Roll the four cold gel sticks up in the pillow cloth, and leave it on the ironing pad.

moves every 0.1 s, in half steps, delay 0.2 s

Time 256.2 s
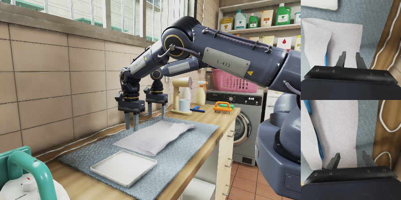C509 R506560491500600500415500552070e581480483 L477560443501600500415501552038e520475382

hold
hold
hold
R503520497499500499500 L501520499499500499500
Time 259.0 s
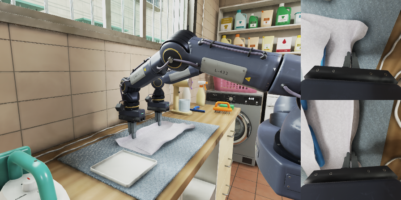C509 R509570489502600498415503552003e581485485 L478570443503600499415503552003e519482384

R513462493501500501500 L514460492
R510462493501500501500 L513462493e502476484
R509466492500500503500 L510468493500500503500
R507480493 L506480495
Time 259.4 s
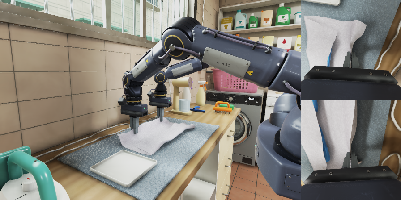C509 R511563487501600499415501552003e584479486 L481563441501600500415501552003e520474381

R504492499
hold
hold
hold
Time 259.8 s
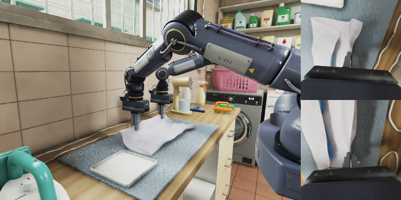C509 R512560487500600499415501552003e586475486 L482560441500600500415500552003e520470379

hold
R503498497
hold
hold
hold
